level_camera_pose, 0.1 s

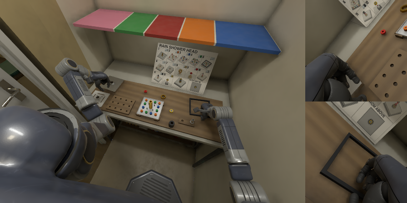R 319 665 394, 0 100 0, 18 0 98, 11, tips 18 28 106, 18 65 108, 6 43 74, -10 40 66, -21 39 60. L -295 530 512, 0 100 0, -61 0 -79, 13, tips 16 -27 124, 15 -67 126, 6 -43 74, -10 -40 66, -21 -39 60. Camera 689, 0 80 61, 100 0 0
R580666348500600500518500598011t500500500i500500500m500500500r500500500l500500500 L426632378500600500439500421013t500500500i500500500m500500500r500500500l500500500

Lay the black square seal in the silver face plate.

R580668349500600500518500598011
